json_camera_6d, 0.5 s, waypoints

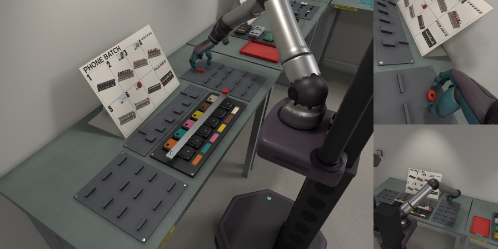R 71 -289 1400, -1 74 67, -99 9 -11, 42, tips 15 18 124, 24 76 125, 6 76 125, -10 40 66, -21 39 59. Camera 737, 0 -75 -67
{"arm": {"position": [0.071, -0.289, 1.400], "rotation": [0.146, 0.663, -0.734, -0.989, 0.092, -0.114], "gripper": 0.042, "thumb": [0.015, 0.018, 0.124], "index": [0.024, 0.076, 0.125], "middle": [0.006, 0.076, 0.125], "ring": [-0.010, 0.040, 0.066], "little": [-0.021, 0.039, 0.059]}}

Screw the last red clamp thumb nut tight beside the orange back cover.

{"arm": {"position": [0.071, -0.279, 1.411], "rotation": [0.146, 0.664, -0.733, -0.989, 0.092, -0.114], "gripper": 0.042, "thumb": [0.015, 0.018, 0.124], "index": [0.024, 0.076, 0.125], "middle": [0.006, 0.075, 0.125], "ring": [-0.010, 0.040, 0.066], "little": [-0.021, 0.039, 0.059]}}
